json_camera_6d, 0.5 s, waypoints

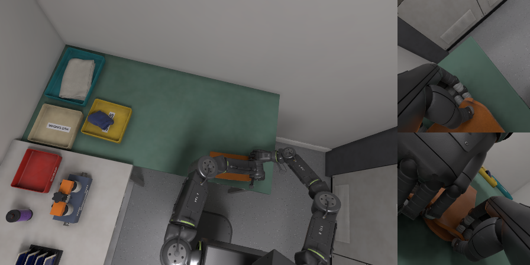R 299 154 1252, -36 25 90, -93 -20 -31, 8, tips 14 30 103, 18 50 104, 3 51 104, -11 48 102, -24 50 92. L 288 244 1222, -36 26 90, -93 -20 -31, 7, tips 12 -32 103, 18 -50 104, 3 -53 104, -10 -50 102, -24 -51 92. Base. Camera 1213, 11 -30 -95
{"right": {"position": [0.299, 0.154, 1.252], "rotation": [-0.099, 0.948, -0.303, -0.928, -0.198, -0.315], "gripper": 0.008, "thumb": [0.014, 0.030, 0.103], "index": [0.018, 0.050, 0.104], "middle": [0.003, 0.051, 0.104], "ring": [-0.011, 0.048, 0.102], "little": [-0.024, 0.050, 0.092]}, "left": {"position": [0.288, 0.244, 1.222], "rotation": [-0.100, 0.945, -0.310, -0.928, -0.201, -0.313], "gripper": 0.007, "thumb": [0.012, -0.032, 0.103], "index": [0.018, -0.050, 0.104], "middle": [0.003, -0.053, 0.104], "ring": [-0.010, -0.050, 0.102], "little": [-0.024, -0.051, 0.092]}, "base": [0.000, 0.000, 0.000]}

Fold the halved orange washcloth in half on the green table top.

{"right": {"position": [0.299, 0.154, 1.255], "rotation": [-0.100, 0.947, -0.305, -0.928, -0.199, -0.315], "gripper": 0.000, "thumb": [0.014, 0.038, 0.101], "index": [0.017, 0.044, 0.103], "middle": [0.004, 0.046, 0.104], "ring": [-0.011, 0.046, 0.102], "little": [-0.023, 0.047, 0.092]}, "left": {"position": [0.287, 0.244, 1.224], "rotation": [-0.100, 0.946, -0.307, -0.927, -0.200, -0.316], "gripper": 0.000, "thumb": [0.014, -0.040, 0.100], "index": [0.018, -0.046, 0.103], "middle": [0.003, -0.050, 0.103], "ring": [-0.010, -0.049, 0.102], "little": [-0.023, -0.050, 0.092]}, "base": [0.000, 0.000, 0.000]}
